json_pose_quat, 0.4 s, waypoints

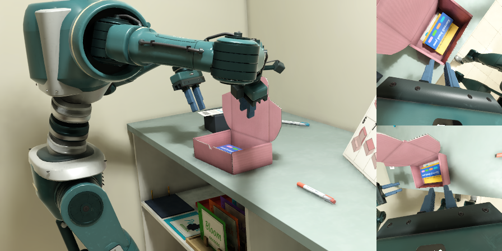R 431 -159 1005, 25 51 -83, 9 -86 -50, 23. L 429 137 965, 11 -39 -91, -93 -37 5, 26. Base. Camera -320 -1356 1338, 42 87 -25, 89 -45 -8
{"right": {"position": [0.431, -0.159, 1.005], "rotation": [0.264, -0.955, -0.011, -0.132], "gripper": 0.023}, "left": {"position": [0.429, 0.137, 0.965], "rotation": [0.135, 0.814, -0.543, 0.160], "gripper": 0.026}, "base": [0.000, 0.000, 0.000]}

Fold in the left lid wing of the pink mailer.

{"right": {"position": [0.490, -0.146, 1.034], "rotation": [0.323, -0.944, -0.020, -0.066], "gripper": 0.017}, "left": {"position": [0.478, 0.178, 0.982], "rotation": [0.217, 0.749, -0.585, 0.223]}}
